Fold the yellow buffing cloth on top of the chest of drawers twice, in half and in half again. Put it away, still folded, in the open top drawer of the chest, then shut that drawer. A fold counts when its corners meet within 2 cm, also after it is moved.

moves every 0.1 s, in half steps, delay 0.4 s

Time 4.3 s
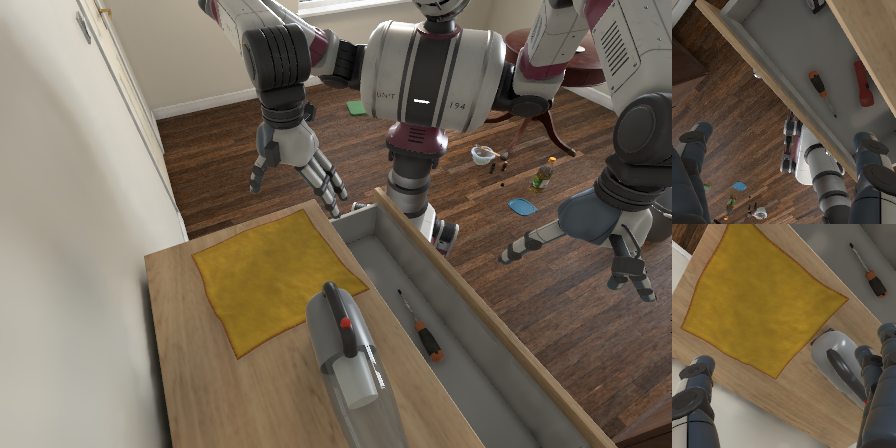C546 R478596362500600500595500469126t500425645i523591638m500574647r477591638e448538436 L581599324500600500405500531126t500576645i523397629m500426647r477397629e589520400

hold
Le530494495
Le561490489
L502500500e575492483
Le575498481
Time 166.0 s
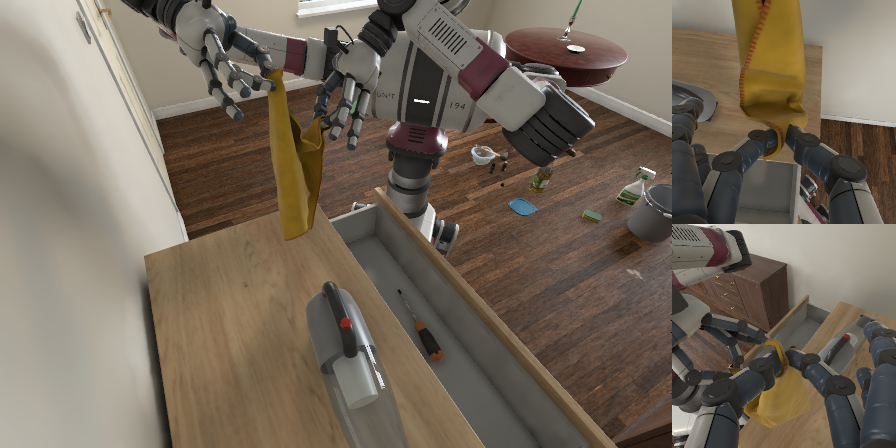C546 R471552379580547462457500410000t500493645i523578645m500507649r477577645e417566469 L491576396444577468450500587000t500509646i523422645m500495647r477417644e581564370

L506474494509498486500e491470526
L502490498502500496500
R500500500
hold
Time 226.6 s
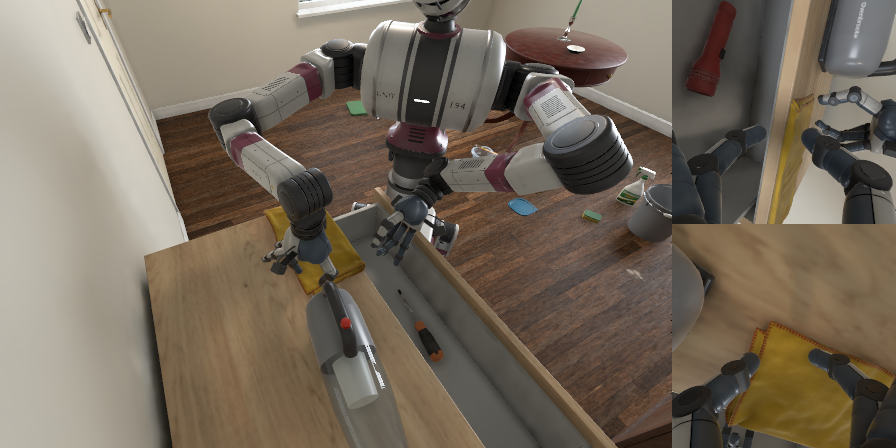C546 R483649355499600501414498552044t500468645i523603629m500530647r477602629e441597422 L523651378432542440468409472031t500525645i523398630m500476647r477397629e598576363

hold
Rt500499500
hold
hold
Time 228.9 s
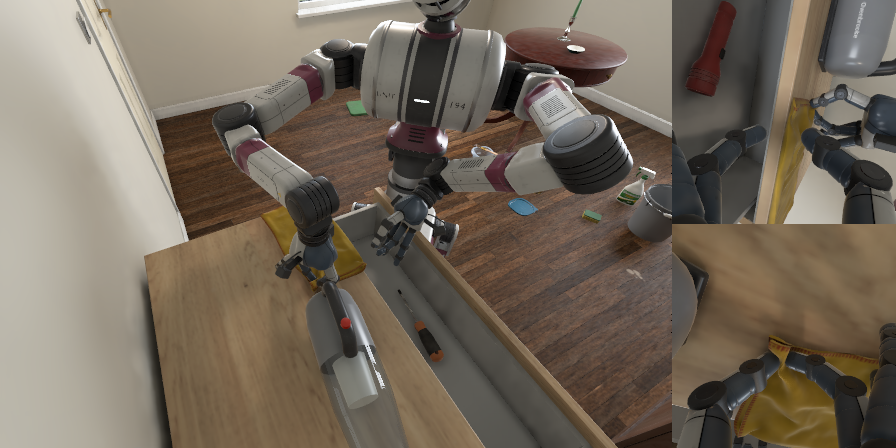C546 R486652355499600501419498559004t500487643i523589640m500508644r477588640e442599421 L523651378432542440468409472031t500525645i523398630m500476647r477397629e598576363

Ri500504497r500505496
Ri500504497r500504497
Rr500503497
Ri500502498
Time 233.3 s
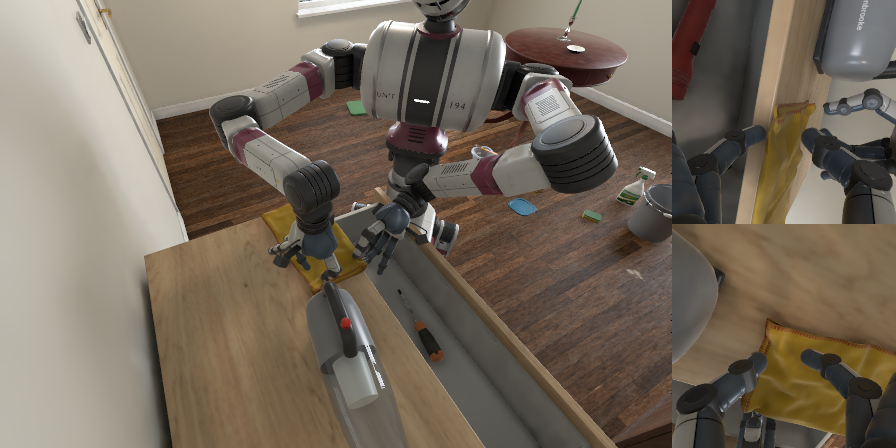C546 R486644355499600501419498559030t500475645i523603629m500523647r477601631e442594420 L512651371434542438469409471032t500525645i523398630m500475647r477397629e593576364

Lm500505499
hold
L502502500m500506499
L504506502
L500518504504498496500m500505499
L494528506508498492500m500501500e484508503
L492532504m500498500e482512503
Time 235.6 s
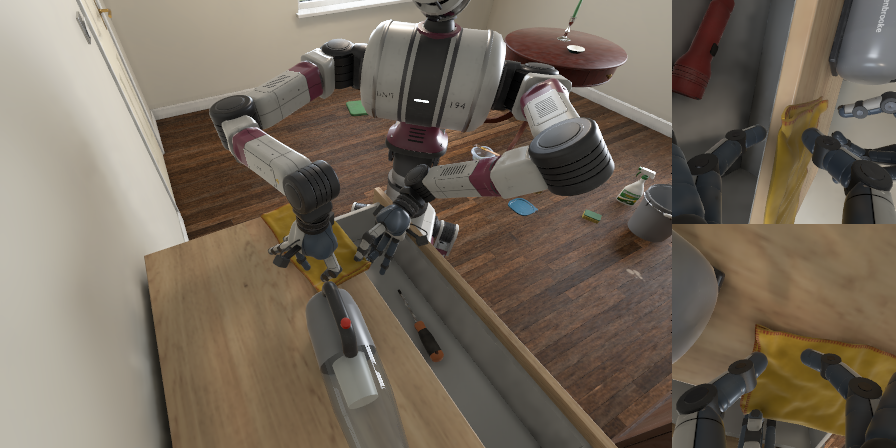C546 R486644355499600501419498559030t500475645i523603629m500523647r477601631e442594420 L513654372436547439467412467032t500526645i523398630m500476647r477397629e593576364

hold
Lt500495500m500506500
Lt500495500m500506500
Lt500495500m500506500
Lt500495500m500506500
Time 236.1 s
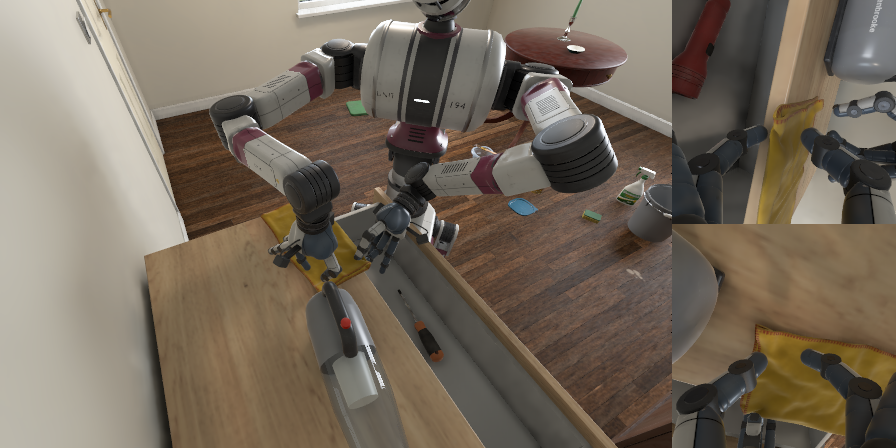C546 R486644355499600501419498559030t500475645i523603629m500523647r477601631e442594420 L513654372436547439467412467027t500524645i523399630m500478647r477397629e593576364

Lt500495500m500506500
Lt500495500m500506500
Lt500495500m500506499
Lt500495500m500506499
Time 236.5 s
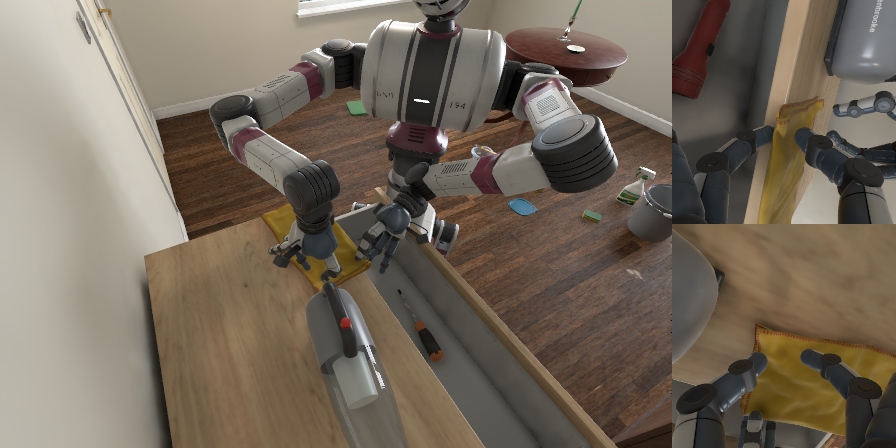C546 R486644355499600501419498559030t500475645i523603629m500523647r477601631e442594420 L513654372436547439467412467015t500518645i523399631m500486647r477397629e593576364

Lt500495500m500506500
Lt500495500
Lt500495500m500506500
Lt500493499m500507499
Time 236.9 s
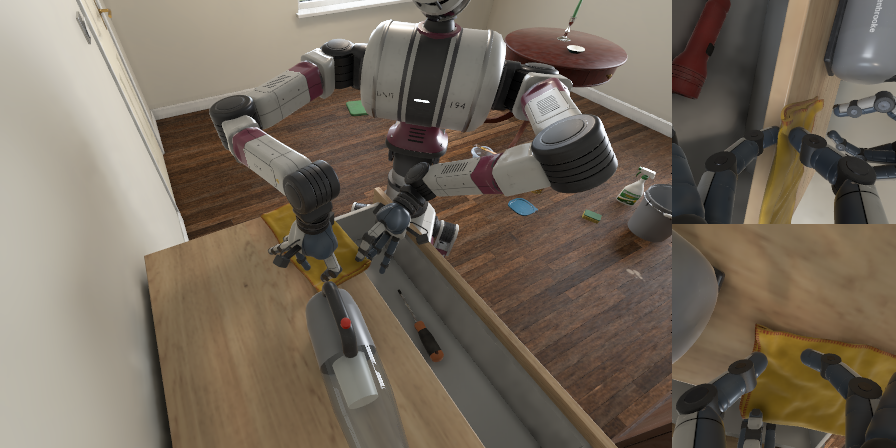C546 R486644355499600501419498559030t500475645i523603629m500523647r477601631e442594420 L513654372436547439466412467003t500513645i523399631m500492647r477397629e593576364

Lt500492497i500499499m500512495r500501501
Lt500481490i500501501m500528484r500504503
Lt500471483i500504504m500541471r500506505
Lt500469481i500507506m500544467r500506505
Li500507506r500506505
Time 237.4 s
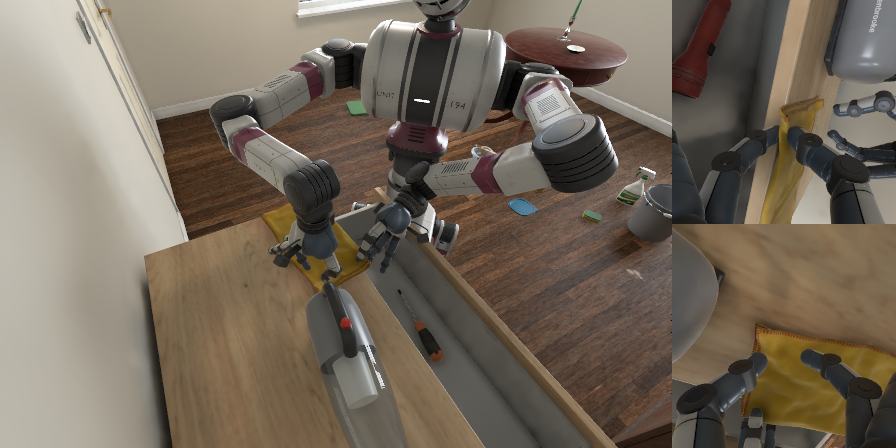C546 R486644356499600501419498559030t500475645i523603629m500523647r477601631e442594420 L513654372436547439466412467000t500511647i523399631m500493649r477397629e593576364

Li500506505r500506505
Li500505504r500507505
hold
Li500502502
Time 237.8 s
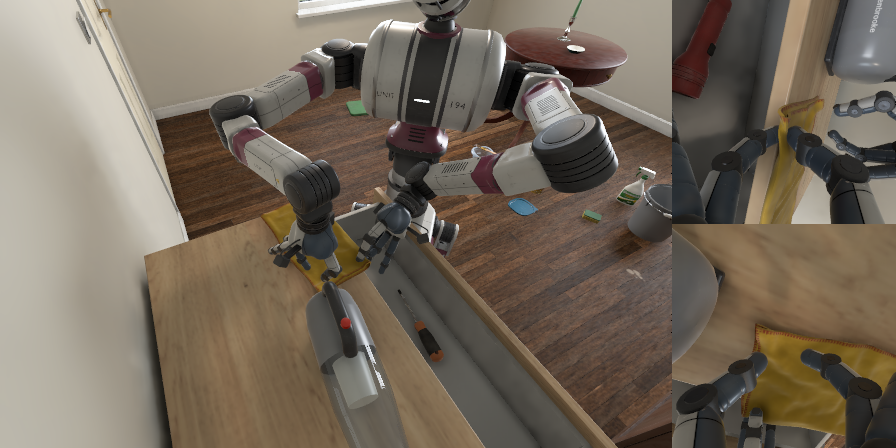C546 R486644356499600501419498559030t500475645i523603629m500523647r477601631e442594420 L513654372436547439466412467000t500510646i523404635m500493648r477403634e593576364

Lr500504502
Lr500504502
Li500502501r500504502
Li500503502r500505502
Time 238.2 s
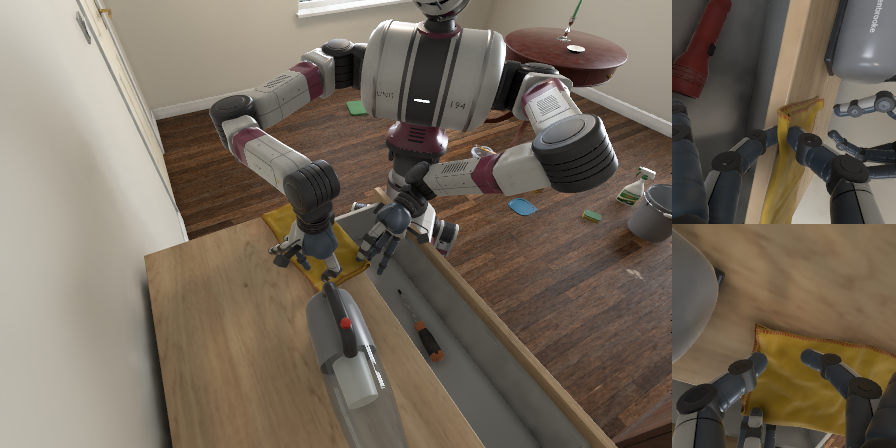C546 R486644356499600501419498559030t500475645i523603629m500523647r477601631e442594420 L513654372436547439466412467000t500510646i523411640m500493648r477411640e593576364

Li500503502r500505502
Li500503501r500505502
Li500501500r500504502
L494492498496502498500i500501500
L490480500492506496500i500504502
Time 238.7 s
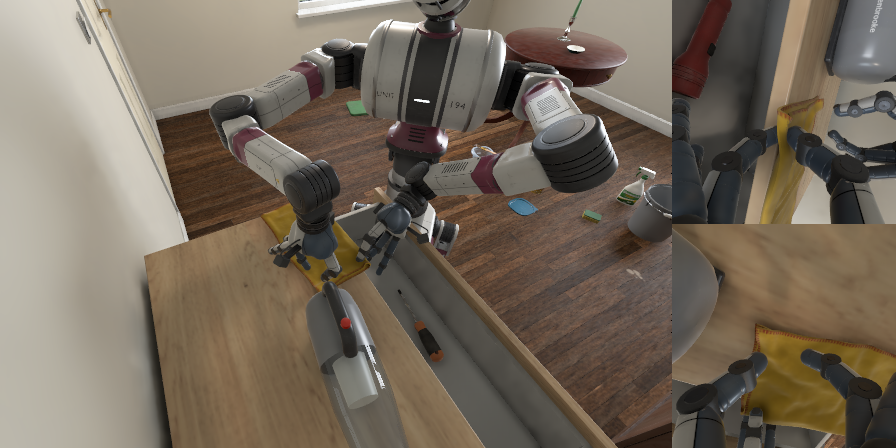C546 R486644356499600501419498559030t500475645i523603629m500523647r477601631e442594420 L513654372436547439466412467000t500510646i523414642m500493648r477419644e593576364

L486470501488512494500
L486468503484514489500t500471483i500505502m500541471e481454515
L488468507481516487500t500477488i500504502m500534479r500502501
L488470509479516485500t500483492i500505502m500526486r500503501
L486472509479518485500m500525487r500502501
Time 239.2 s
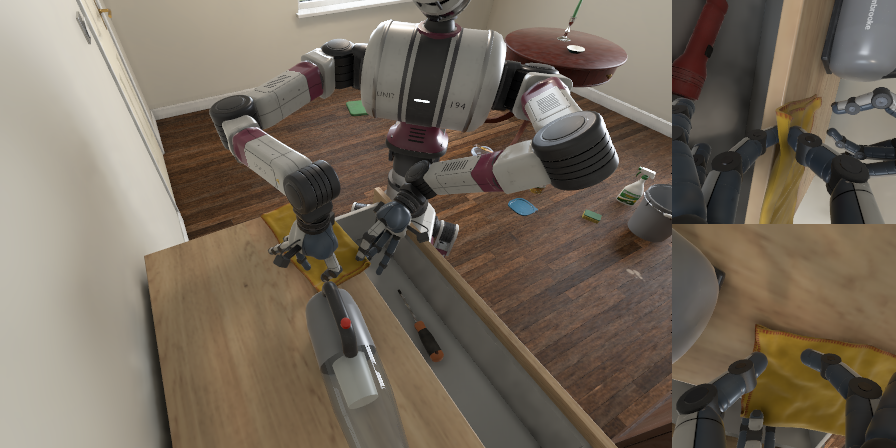C546 R486644355499600501419498559030t500475645i523603629m500523647r477601631e442594420 L513652372436546439464411470000t500510646i523416643m500493648r477422645e593574364

L486474511479518485500i500501500r500500499
L486476511479516485500r500499499
L488478509479516485500r500498499
L490482508485512487500
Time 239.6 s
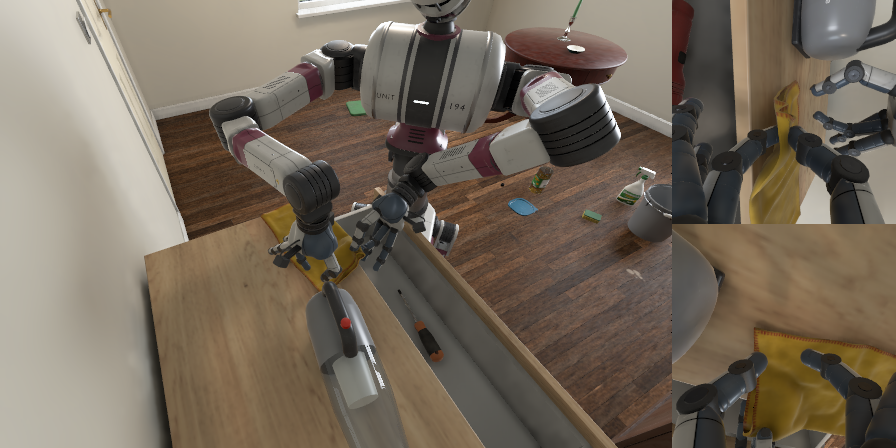C546 R486644355499600501419498559030t500475645i523603629m500523647r477601631e442595420 L510645373433544440454412487000t500511646i523422645m500493648r477424646e589564367

Li500499500
hold
hold
hold
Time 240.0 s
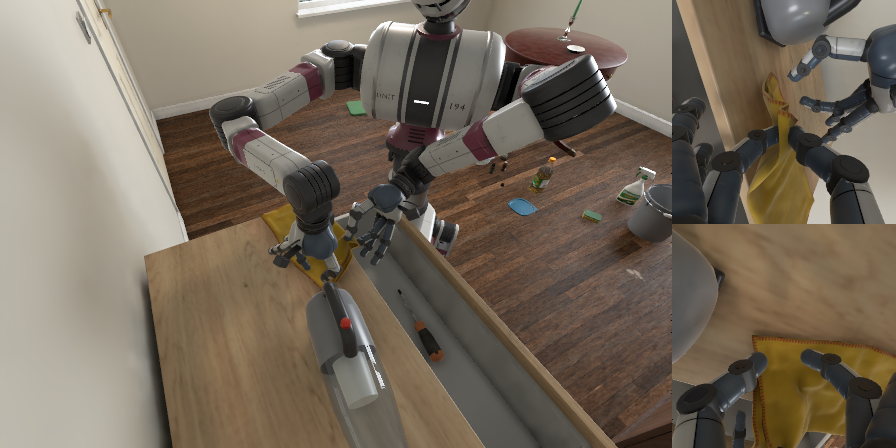C546 R486644355499600501419498559030t500475645i523603629m500523647r477601631e442595420 L507640376431542442444418507000t500511646i523423645m500493648r477424645e584556372

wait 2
R512500508502498502500t500497500m500503499
R525500517504494506500t500492500m500508499
R535500523506492508500m500507500e514484489
R537502524506492508500e514476489
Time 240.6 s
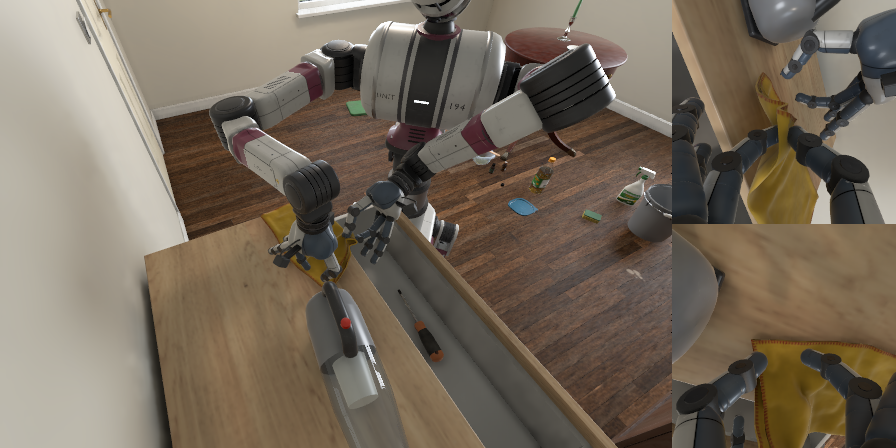C546 R486644355499600501419498559030t500475645i523603629m500523647r477601631e442595420 L506639376430543442442419511000t500511646i523422645m500493648r477423645e584554373

R533512521506494508500e517486487
R527524519508494506500
R519530513508496506500
R512528508504498506500
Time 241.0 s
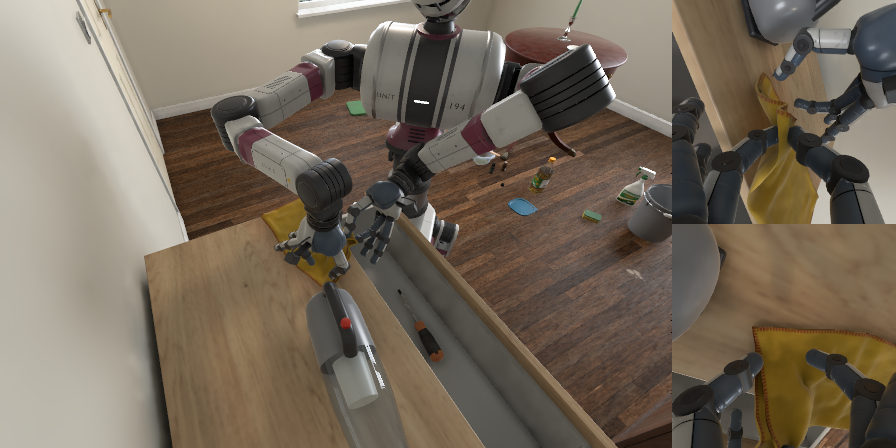C546 R491644359495600504417494556041t500470645i523603629m500529646r477601631e444593418 L506639376430543442442419511000t500511646i523422645m500493648r477423645e584554373

R500518508
R490508512
R481502513
R477500513502500500500
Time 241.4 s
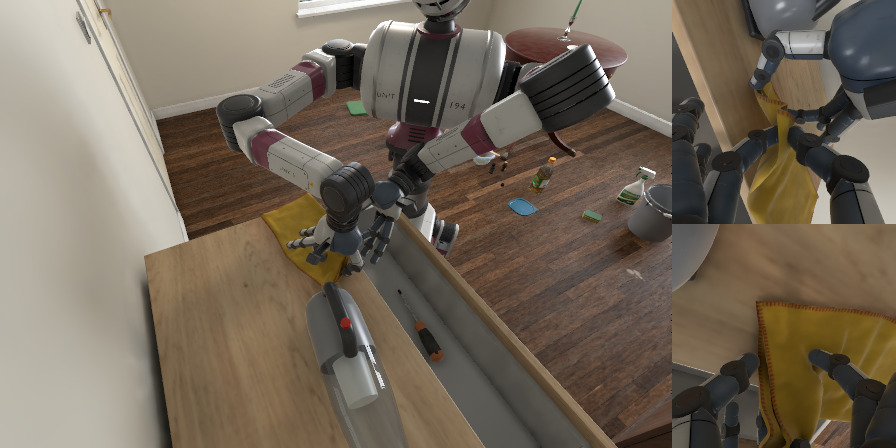C546 R496648363489599508416487552045t500468645i523603629m500530647r477601631e448592415 L506639376430543442442419511000t500511646i523422645m500493648r477423645e583554373

R476500511
R478500509e483506515
R486500505
R496500502
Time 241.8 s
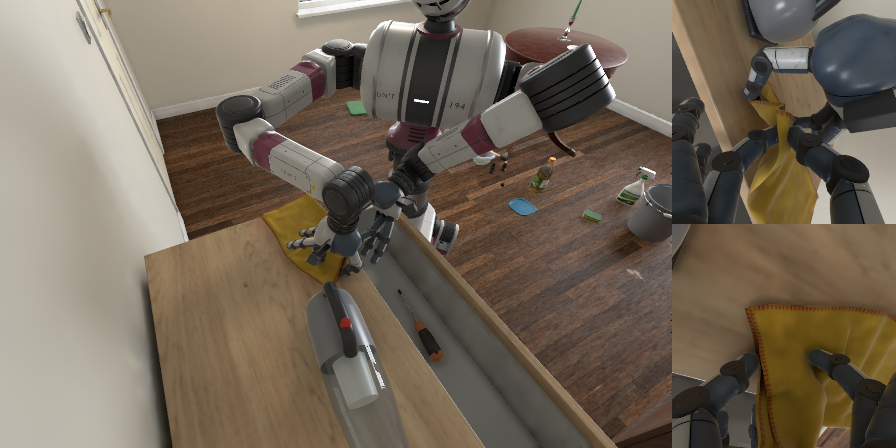C546 R495650365488599508416485552045t500468645i523603629m500530647r477601631e446593417 L506639376430543442442419511000t500511646i523422645m500493648r477423645e584554373

hold
hold
hold
R504500498t500496500m500505500
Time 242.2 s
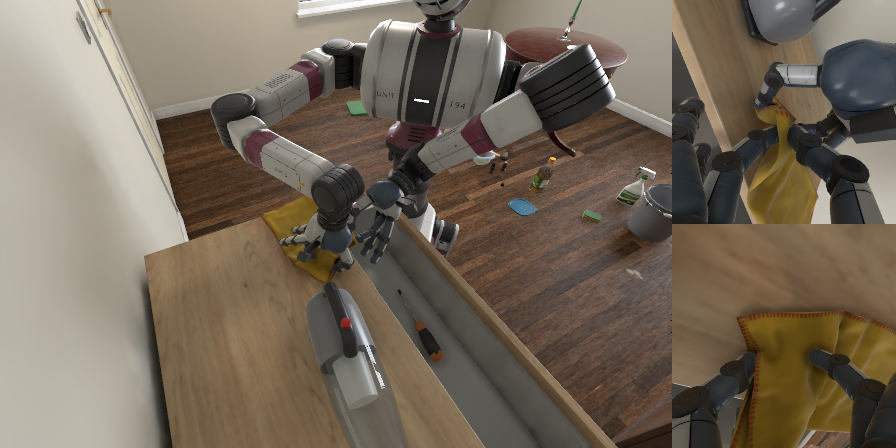C546 R491650367488599509416485551045t500468645i523603629m500530647r477601631e443593419 L506639376430543442442419511000t500511646i523422645m500493648r477423645e583554373

R508500496t500487500m500513500
R510500494502500498500t500480500m500520500
R510500496t500482500m500517500
R508500498504500498500t500486500
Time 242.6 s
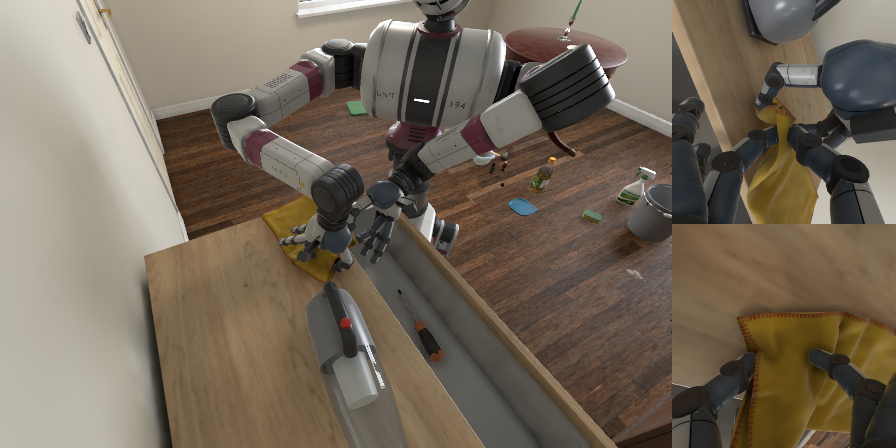C546 R491650367488599509416485552047t500467645i523603629m500531647r477601631e443593419 L506639376430543442442419511000t500511646i523422645m500493648r477423645e583554373

R506500500506500496500t500490500e508490490
R506500500510500496500t500492500e508486492
R506498502510502496500t500494499
R508498504512502497500e510488492
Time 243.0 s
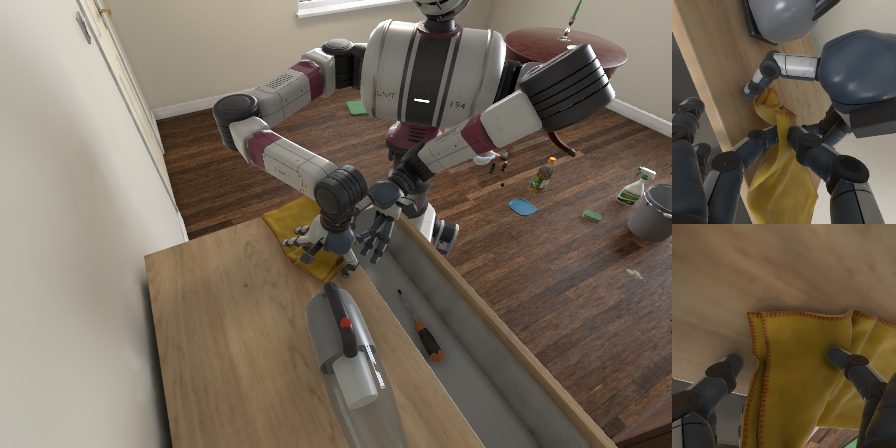C546 R493650366489599510416485551081t500451645i523603629m500549647r477601631e444593418 L506639376430543442442419511000t500511646i523422645m500493648r477423645e583554373

R506498504512502495500t500500499e510486490
R504498504514502495500t500503500
R504498506514502495500e508490494
R504498506512502495500
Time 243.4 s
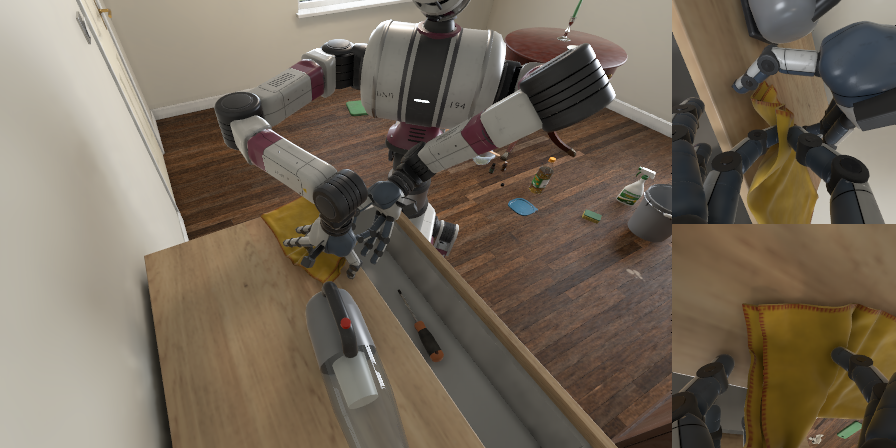C546 R494650367492598517416484551091t500443645i523603629m500552647r477601631e446591417 L506639376430543442442419511000t500511646i523422645m500493648r477423645e583554373

R504498504510502494500e508488494
R504498504510500496500
R502498502508500496500e508488494
hold
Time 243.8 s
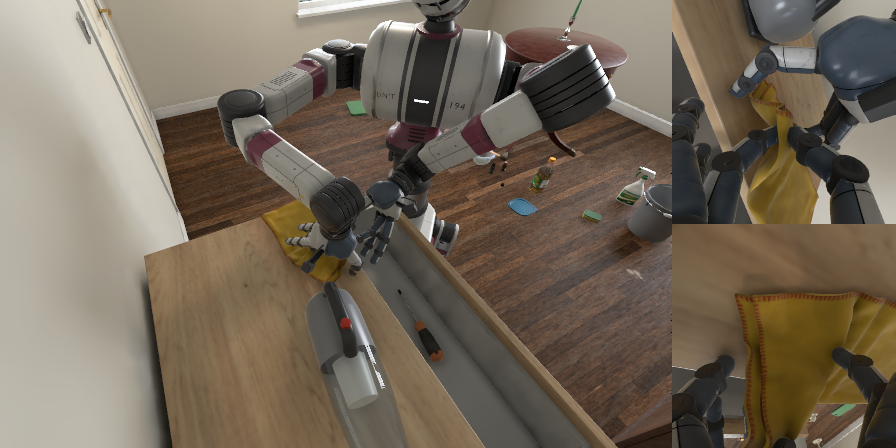C546 R495649368496596527416482551089t500445644i523603629m500552647r477601631e448589415 L506639376430543442442419511000t500511646i523422645m500493648r477423645e584554373

R500500500
hold
hold
hold
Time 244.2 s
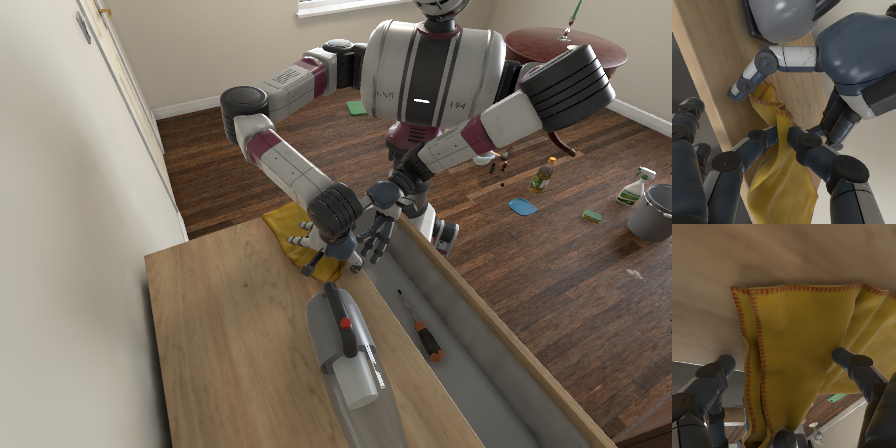C546 R496649369499594533415482550089t500445645i523603629m500552647r477601631e450587414 L506639376430543442442419511000t500511646i523422645m500493648r477423645e583554373

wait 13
R498502512500502502500e494486504
R493504524e483474513
R487502529e481468515
R485502529t500501501e481468517
R485502523500498502500t500502501e481480517
R483502515498498504500
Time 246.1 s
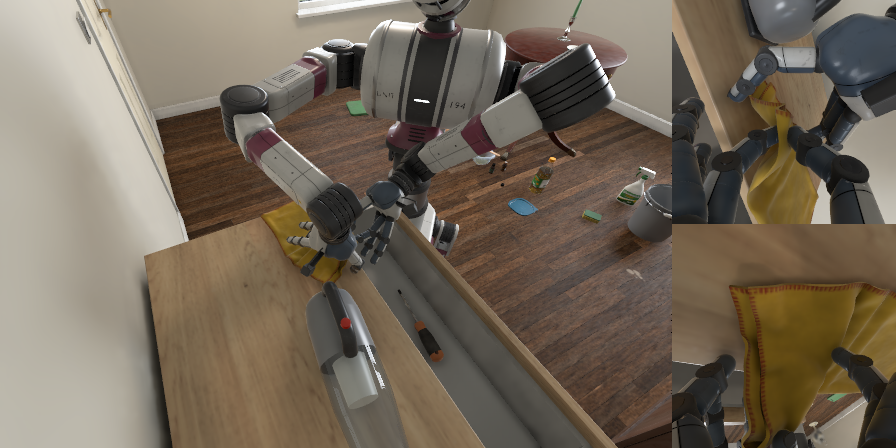C546 R496649370499594533416482550089t500445645i523603629m500552647r477601631e449585414 L506639376430543442442419511000t500511646i523422645m500493648r477423645e583554373

R478500505494494508500
R472500495490492512500t500503500
R472500489490492512500t500503500
R475498485490494512500t500503500
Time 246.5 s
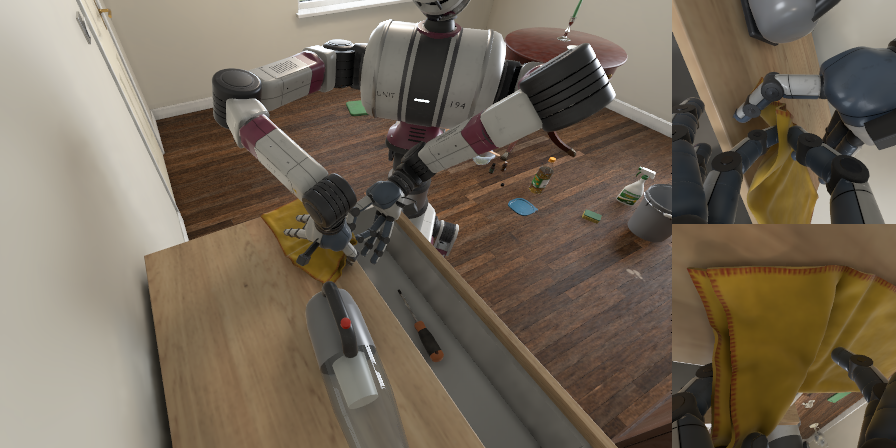C546 R493649375498595532416482550089t500445645i523603629m500552647r477601631e445579418 L506639376430543442442419511000t500511646i523422645m500493648r477423645e583554373

R475498481490494512500
R477498481490494510500t500501500
R479496481492496506500t500499500
R481494483494498504500e496500504
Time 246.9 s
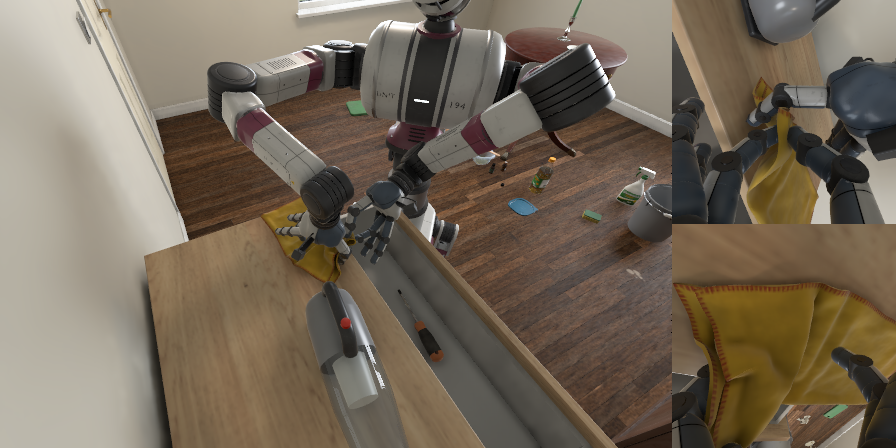C546 R488649375491596525414480548088t500446645i523603629m500552647r477601631e443577420 L506639376430543442442419511000t500511646i523422645m500493648r477423645e583554373

R488496490
hold
hold
hold
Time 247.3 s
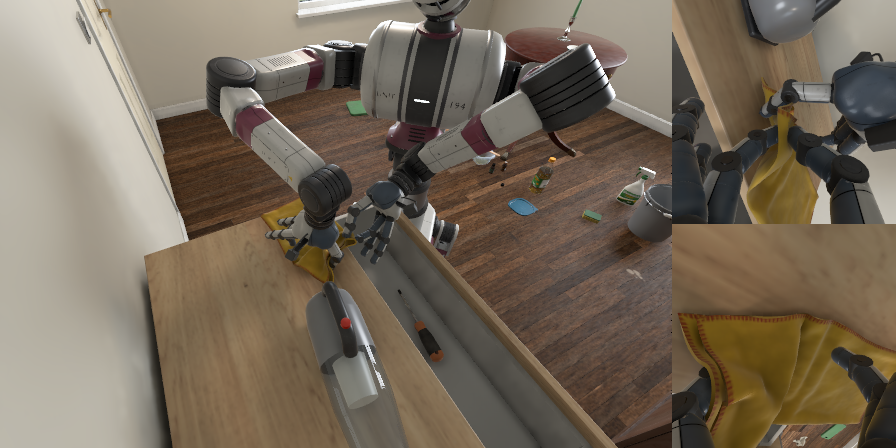C546 R482648370484597518414478546087t500447645i523603629m500552647r477601631e442575421 L506639376430543442442419511000t500511646i523422645m500493648r477423645e584554373

R500500498t500508500m500492500
R500500496498500500500t500512500m500489500
R500500494498500502500m500489500
R500500494498502502500t500507500m500488500
R502500492t500504500m500488500
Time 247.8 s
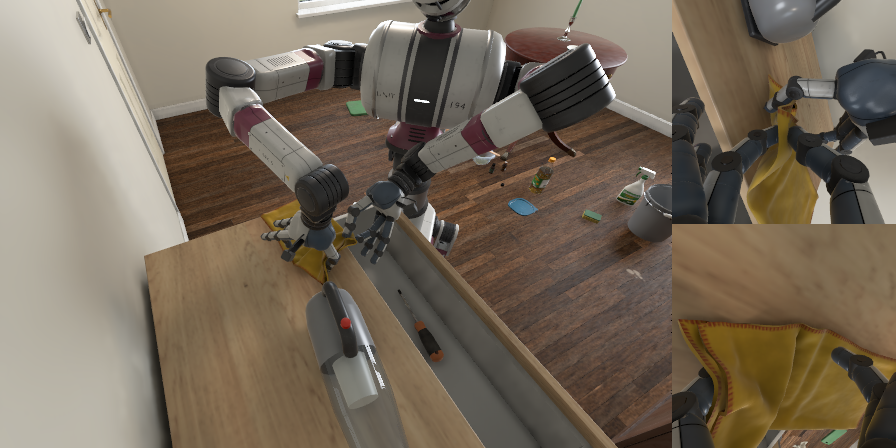C546 R481648370483597517414477546087t500447645i523603629m500552647r477601631e442575421 L506639376430543442442419511000t500511646i523422645m500493648r477423645e583554373

R502500492498500502500t500504500m500495500
R502500494498500502500t500510500m500495500
R502498494t500507499i500498502m500489498r500501499
R502498492498500500500t500502500i500499500m500497500r500502498
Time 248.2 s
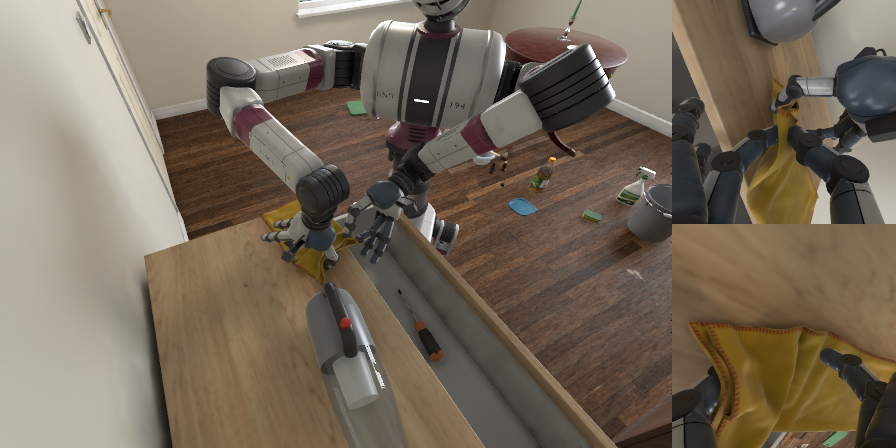C546 R481648368483597516415477547064t500457645i523603629m500539647r477601631e443575420 L506639376430543442442419511000t500511646i523422645m500493648r477423645e583554373

R502500492496500500500t500504499m500495499
R502500492496502502500t500503500i500501499m500503501
R500498492i500502498r500503497
R502498492
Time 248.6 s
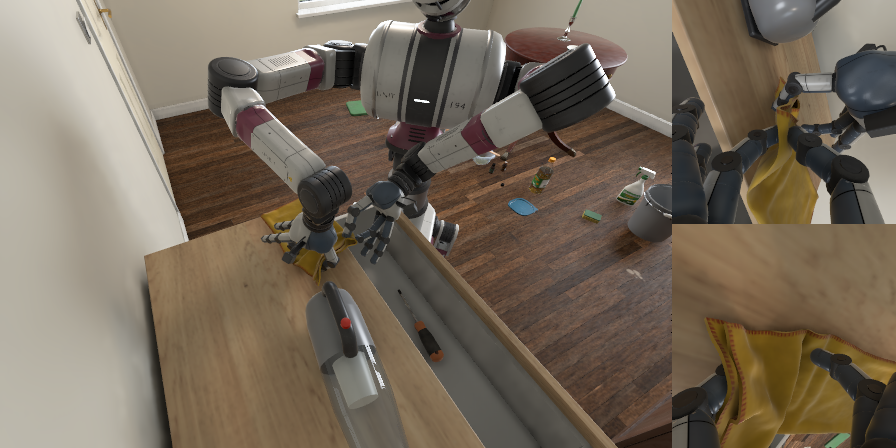C546 R482648367482597515415477547048t500464645i523603629m500530646r477601631e444575419 L506639376430543442442419511000t500511646i523422645m500493648r477423645e583554373

R502500494498500500500i500504496m500502500
R502500494498500502500i500503497
R502500494498500502500i500503498
hold
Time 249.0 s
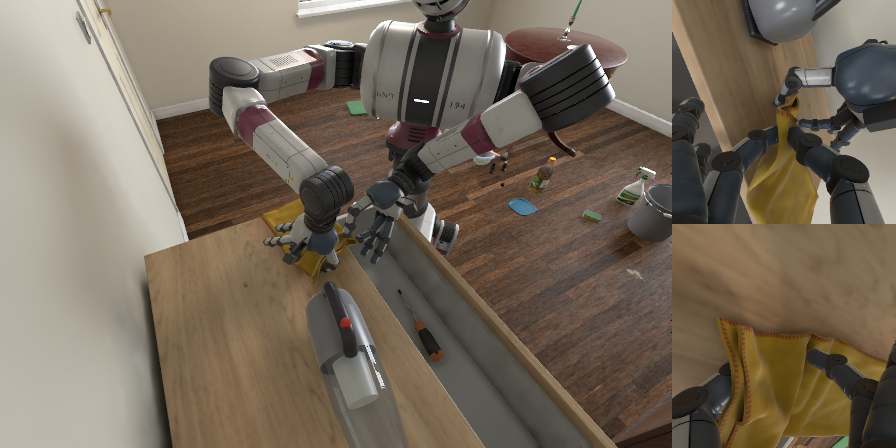C546 R482648365481597513415477548044t500467645i523600632m500529647r477601631e445574419 L506639376430543442442419511000t500511646i523422645m500493648r477423645e583554373

R500500498i500504497
hold
hold
hold
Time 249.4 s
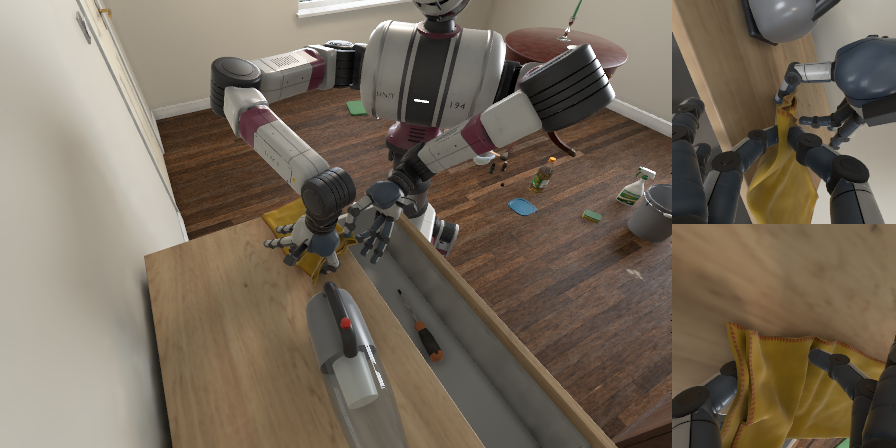C546 R483648364480597511416477549045t500468645i523600632m500531647r477601631e446574418 L506639376430543442442419511000t500511646i523422645m500493648r477423645e583554373

R500500496t500505500m500495500r500502498
R498500492
R498502490t500505500m500495500
R497502488t500505500m500495500
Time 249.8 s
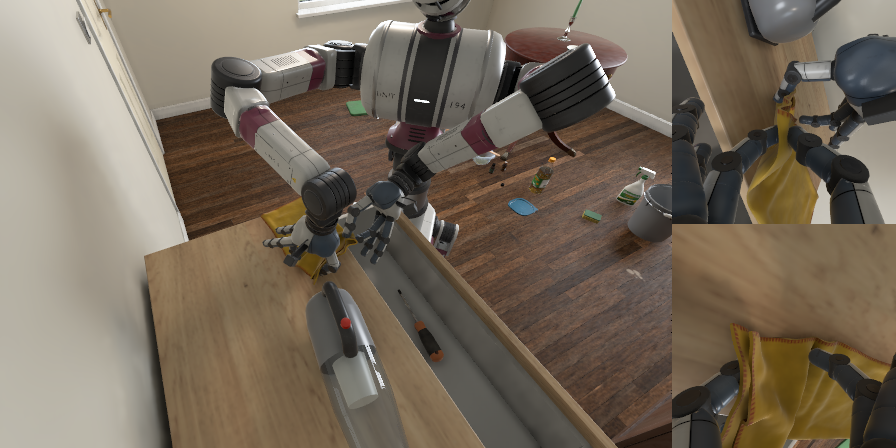C546 R483648363480597511416477549045t500468645i523601630m500531647r477601631e446574418 L506639376430543442442419511000t500511646i523422645m500493648r477423645e583554373

R497500488t500505500m500495500
R498500490t500505500m500495500e504510494
R502500494t500505500m500495500
R504502496t500504500m500495500
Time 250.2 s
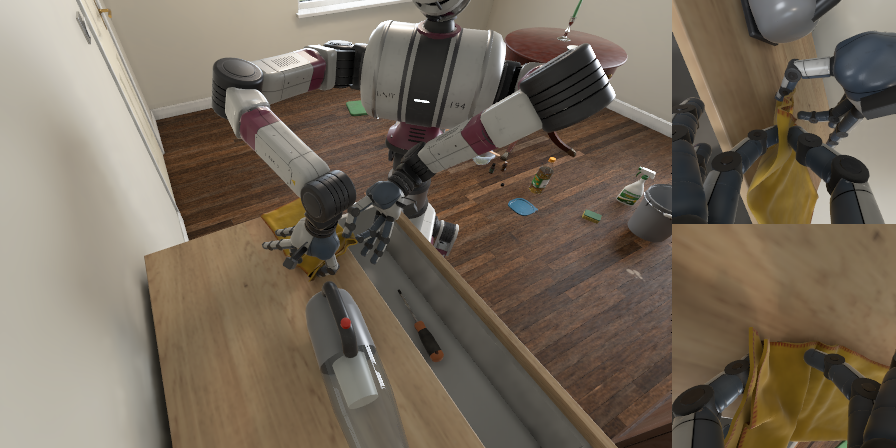C546 R482648362480597512416477549035t500472645i523601630m500526647r477600632e447574417 L506639376430543442442419511000t500511646i523422645m500493648r477423645e583554373

R504502496t500504500m500495500
R504502498t500504500m500495500
R504500498t500504500m500495500
R504500496t500504500m500495500
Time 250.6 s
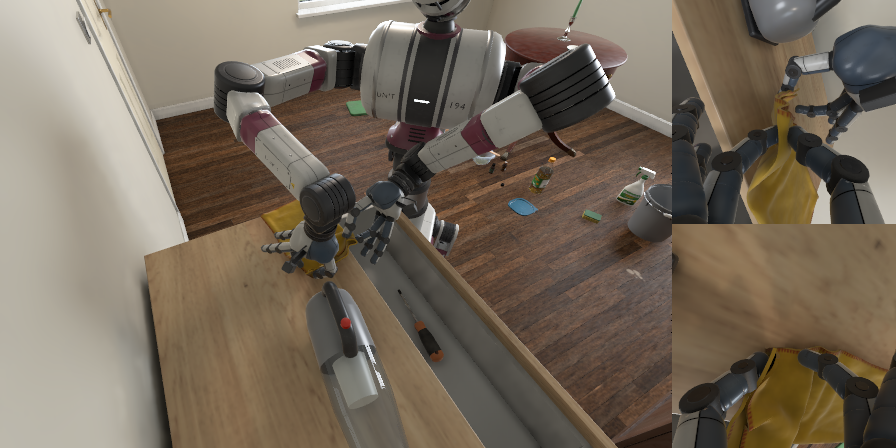C546 R482648360480597512416477549023t500479645i523601630m500519647r477600632e448576416 L506639376430543442442419511000t500511646i523422645m500493648r477423645e584554373

R504502496t500504500m500495500
R504502498t500504500m500494500
R504502498t500504500m500494500
R504500498t500504500m500494499
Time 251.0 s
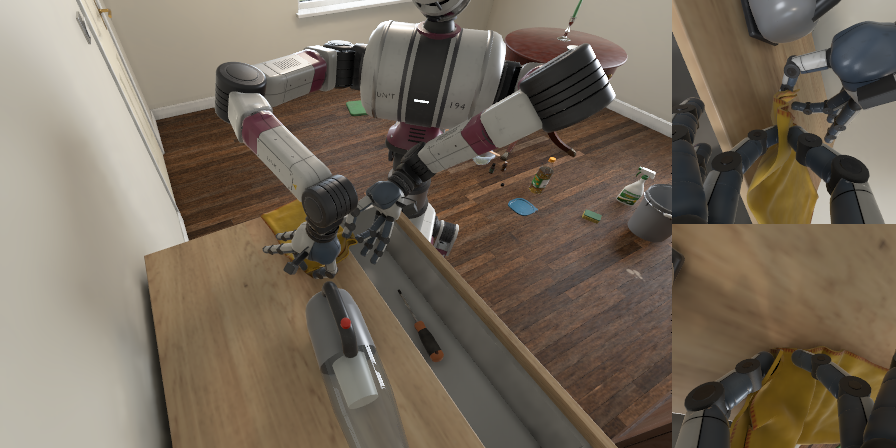C546 R483648359480597511416477549014t500482645i523601630m500514647r477600632e448576416 L506639376430543442442419511000t500511646i523422645m500493648r477423645e584554373

R504500498t500504500m500494499
Rt500504500m500495500
Rt500505500m500494500
Rt500506500
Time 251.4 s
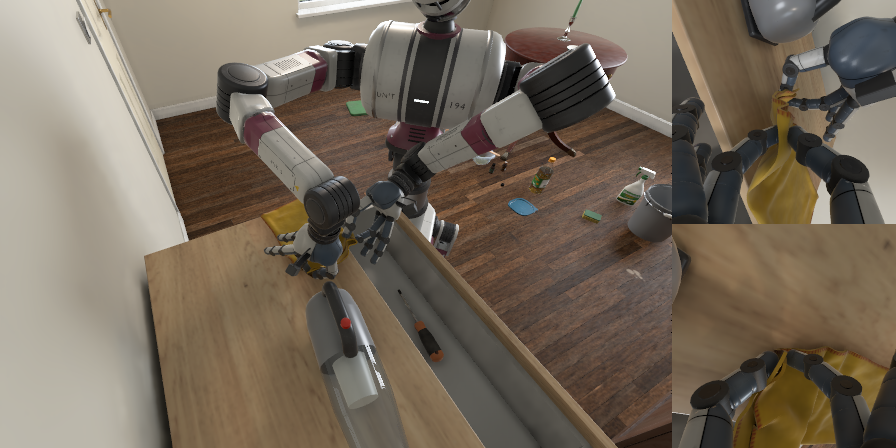C546 R484648359480597511416477549002t500487645i523601630m500507647r477600632e449576415 L506639376430543442442419511000t500511646i523422645m500493648r477423645e584554373

Rt500503499m500495498
Rt500509496i500500499m500486493r500502499
R500498502t500514494i500497503m500478489r500498501 L500498500498502500500
R496484508498502496500t500517492i500494505m500473485r500495504 L498490506492510496500
R489468516496502494500i500493505r500494505 L497480514484518489500
